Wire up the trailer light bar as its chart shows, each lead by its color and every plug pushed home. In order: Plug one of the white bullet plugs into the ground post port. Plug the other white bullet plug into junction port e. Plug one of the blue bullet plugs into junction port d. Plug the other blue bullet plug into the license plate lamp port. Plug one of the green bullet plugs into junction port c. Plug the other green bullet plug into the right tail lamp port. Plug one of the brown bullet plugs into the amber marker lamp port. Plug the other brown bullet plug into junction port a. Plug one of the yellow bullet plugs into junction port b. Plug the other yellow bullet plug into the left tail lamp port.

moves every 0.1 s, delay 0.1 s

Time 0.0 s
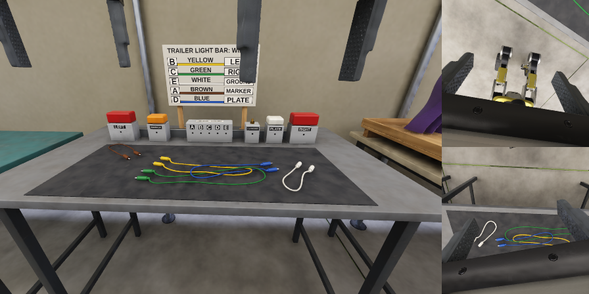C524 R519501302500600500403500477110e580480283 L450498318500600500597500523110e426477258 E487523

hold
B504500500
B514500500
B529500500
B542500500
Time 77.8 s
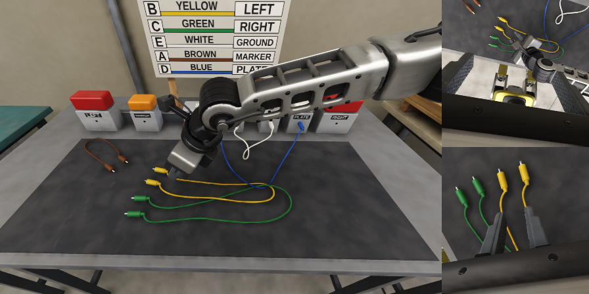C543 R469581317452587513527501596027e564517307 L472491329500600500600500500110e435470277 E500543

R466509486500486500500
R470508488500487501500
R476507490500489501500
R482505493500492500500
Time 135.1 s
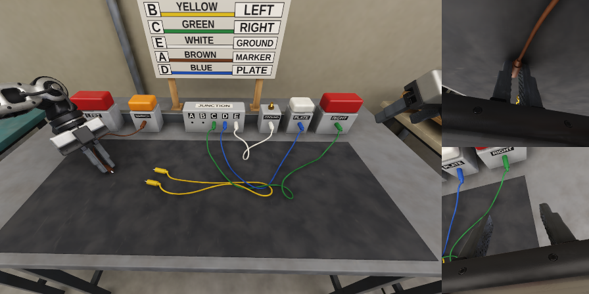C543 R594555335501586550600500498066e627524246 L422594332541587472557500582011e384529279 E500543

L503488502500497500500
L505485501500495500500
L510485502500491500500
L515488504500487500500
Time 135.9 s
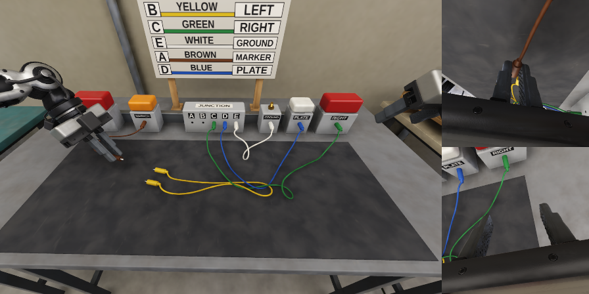C543 R594555335501586550600500498066e627524246 L432585335548587486530500596011e381526276 E500543

L519497506500484500500e499493497
L519497506500484500500e500494499
L519497506500483499500e500498500
L518499506500483499500e500498500
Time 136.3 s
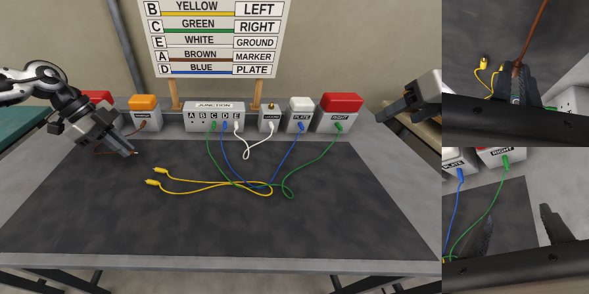C543 R594555335501586550600500498066e627524246 L440583338550587498505500600011e381523275 E500543

L517499506500483500500
L518499506500483500500
L517498506500483500500
L515498506500483500500
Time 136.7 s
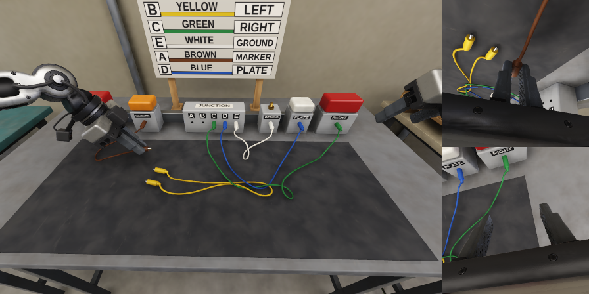C543 R594555335501586550600500498066e627524246 L448583340549586511479500598011e382522276 E500543

L515499506500483500500
L515500506500483499500
L514501506500484500500
L513501507500484500500e509489509
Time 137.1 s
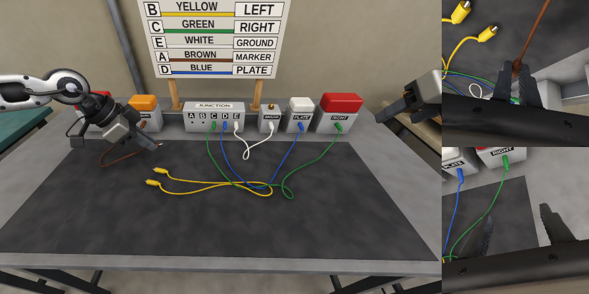C543 R594555335501586550600500498066e627524246 L455582343545586523455500589011e384519278 E500543

L513500507500483500500
L512499506500483500500
L512500506499483500500
L511501506499483500500
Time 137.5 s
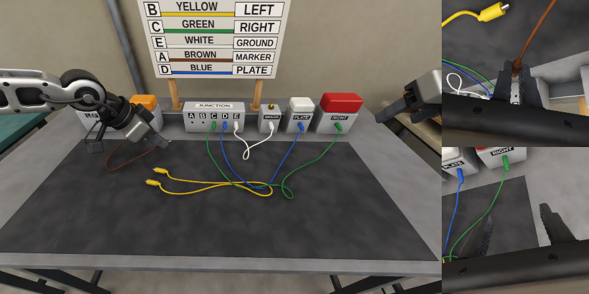C543 R594555335501586550600500498066e627524246 L460582346538586533434500575011e388515282 E500543

L511500505500483500500
L510500505500482500500
L510500505500482500500
L511500505500483500500e518491513
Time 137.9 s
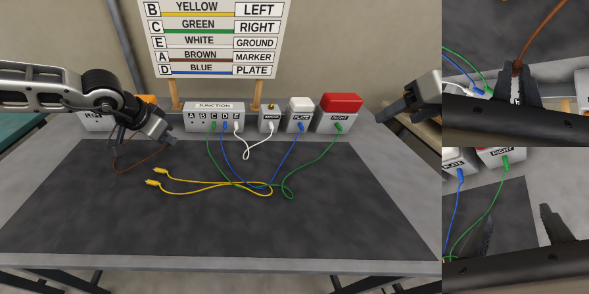C543 R594555335501586550600500498066e627524246 L465583349528587542416500555011e394511287 E500543

L511500505500483500500e519492513
L510500506500483500500e519495513
L509501506500483500500e520497513
L509501507500483500500e519497512
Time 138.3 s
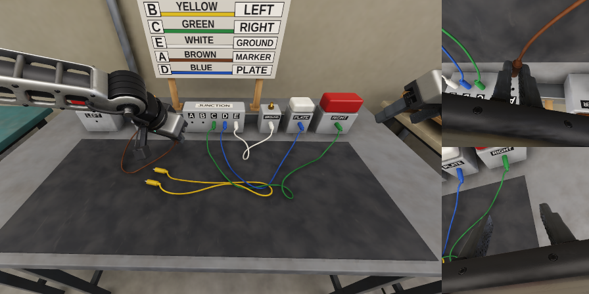C543 R594555335501586550600500498066e627524246 L470583351516587547405500532011e403509293 E500543

L510501508500483500500e522499513
L510502510500484500500e523500513
L507503516500487500500e520502511
L504502520500491500500e517503509
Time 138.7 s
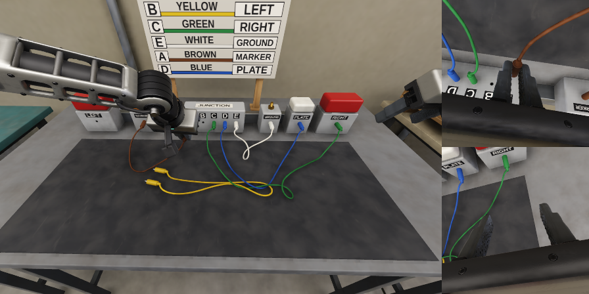C543 R594555335501586550600500497066e627524246 L474584355504587550400500508011e412509299 E500543

L503502520500495500500
L502502517
L501501513
L500500510
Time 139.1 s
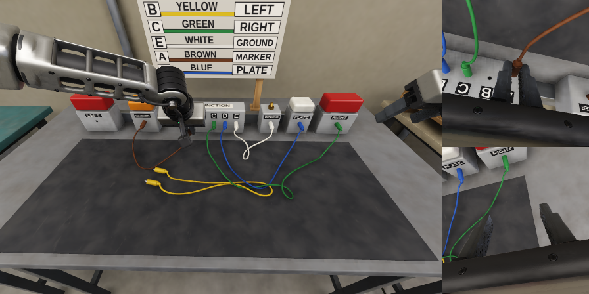C543 R594555335501586550600500498066e627524246 L475584363501587550400500501011e417511301 E500543

L500500505
hold
L500500500
hold
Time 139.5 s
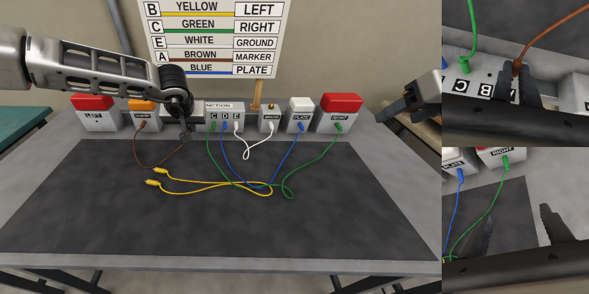C543 R594555335501586550600500498066e627524246 L475585365501587550400500502011e417511301 E500543

hold
L500500501
L500500503
L500501505
L499501505
L499501505
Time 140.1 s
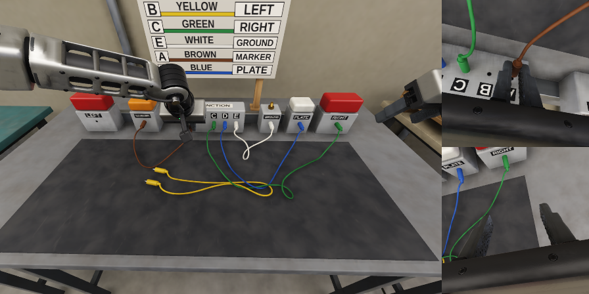C543 R594555335501586550600500498066e627524246 L475585367501587550400500502011e418512302 E500543

L500500504
L501500503
L500500503
L500500503
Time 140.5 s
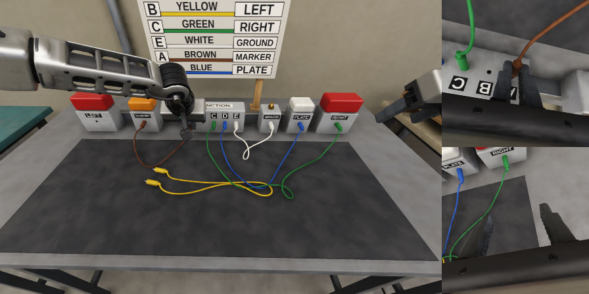C543 R594555335501586550600500498066e627524246 L475585369501587550400500502011e418512302 E500543

L500500502
L500500502
L500499502
L500499503
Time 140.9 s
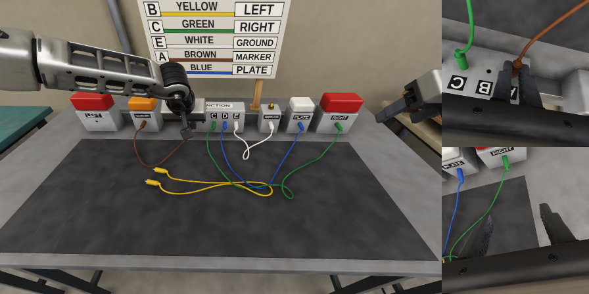C543 R594555335501586550600500498066e627524246 L475585369501587550400500502011e419513302 E500543

L500499503
L500499503
L500499504
hold
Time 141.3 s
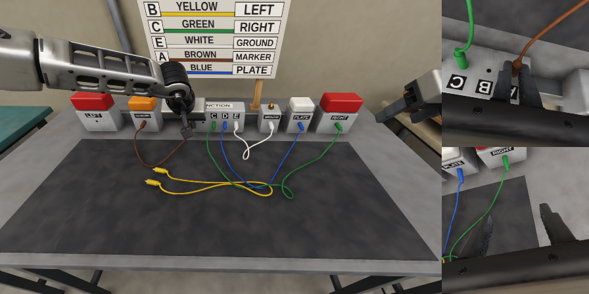C543 R594555335501586551600500498066e627524246 L475585370501587549400500502011e419513303 E500543

L500499504
L500499505
hold
L500499505
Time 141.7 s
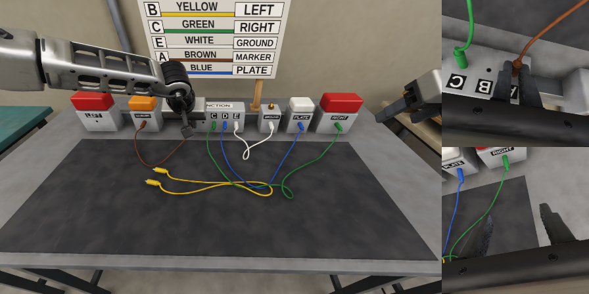C543 R594555335501586551600500498066e627524246 L475585371501587549400500501011e420513303 E500543

L500499506
L500499507
L500500507
L500500508
hold
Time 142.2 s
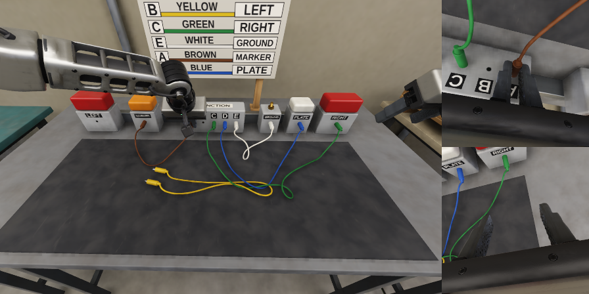C543 R594555335501586551600500498066e627524246 L475585371501587549400500501011e420514303 E500543

L500500506
L500500507
L500500508
hold
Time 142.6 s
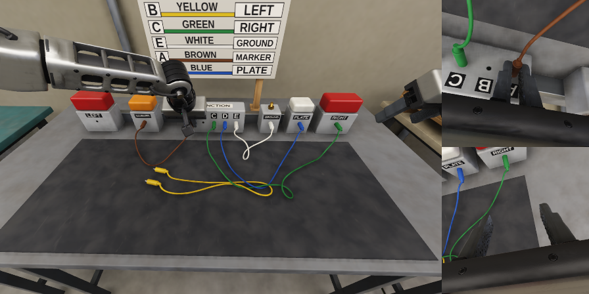C543 R594555335501586551600500498066e627524246 L475585372501587549400500501011e420514304 E500543

L500500509
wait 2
L500500506
L499500503
L499500501
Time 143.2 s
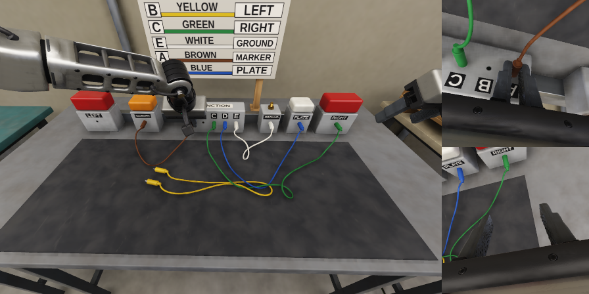C543 R594555335501586551600500498066e627524246 L475585372501587549400500501011e420514303 E500543

L499500500
L500500498
hold
L500500497
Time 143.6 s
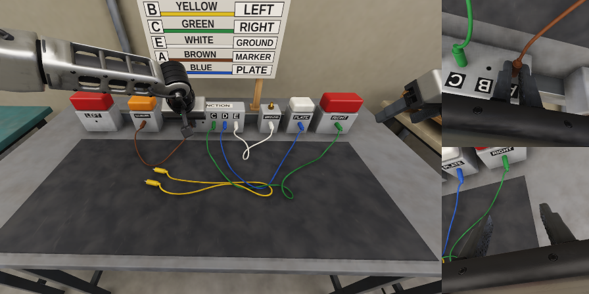C543 R594555335501586550600500498066e627524246 L475585371501586550400500502011e419513303 E500543

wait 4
L500499499500500500500
hold
hold
hold
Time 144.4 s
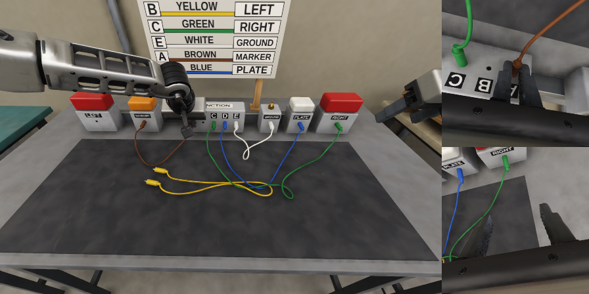C543 R594555335501586550600500498066e627524246 L475585372501586551400501502011e419514303 E500543

L500500500
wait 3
L500500498500500500514
L500499497499500501512
hold
L500500499
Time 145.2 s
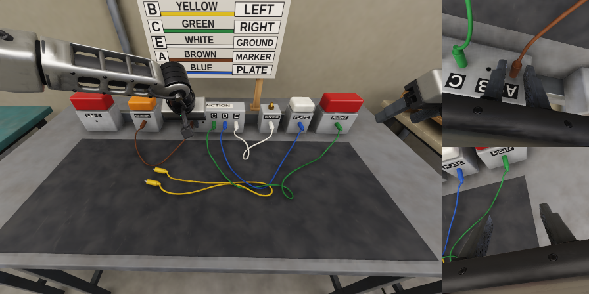C543 R594555335501586550600500498066e627524246 L475585371501587550400500502023e420513303 E500543

hold
hold
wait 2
L500495498
L500489495500500499500
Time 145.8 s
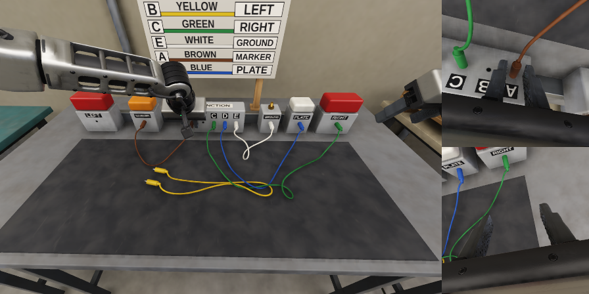C543 R594555335501586550600500498066e627524246 L475585370501587550400500502023e419513303 E500543

L500482493
L499481489
L497487478500497500500
L495496469500493500500
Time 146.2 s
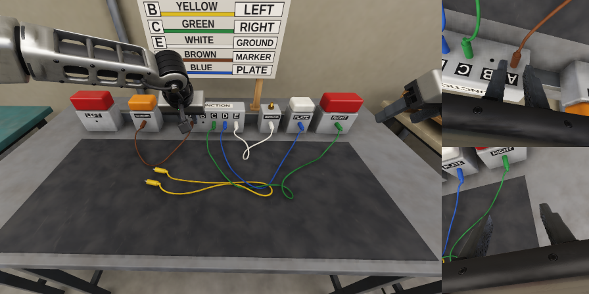C543 R594555335501586550600500498066e627524246 L474578366501587550400501501023e415508300 E500543

L493500469500488500500
L492502473500485500500e501491497
L492503478499483501500
L493503481499483501500
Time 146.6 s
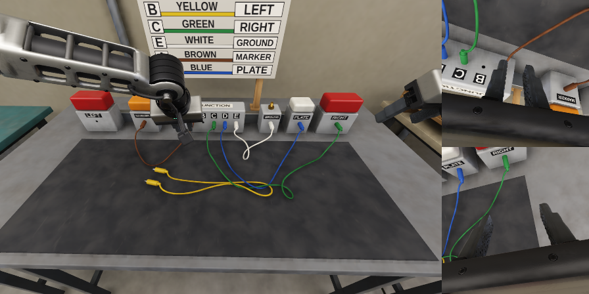C543 R594555335501586550600500498066e627524246 L471578353492586550402501482023e415505298 E500543

L493504484499483500500
L492504486500483500500
L492504487500484500500
L492504488500484500503
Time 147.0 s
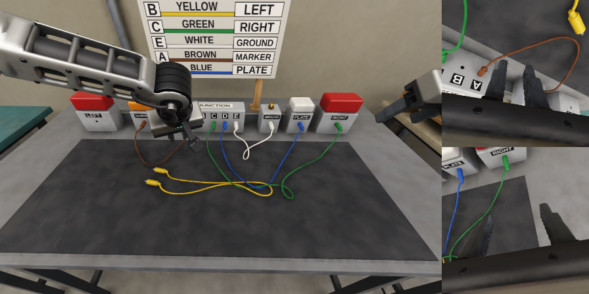C543 R594555335501586550600500498066e627524246 L468579346479587546409501458023e417504299 E500543

L492504488499483500500
L493503489499483500500
L493503490500484500500e507498502
L492504490500484500500
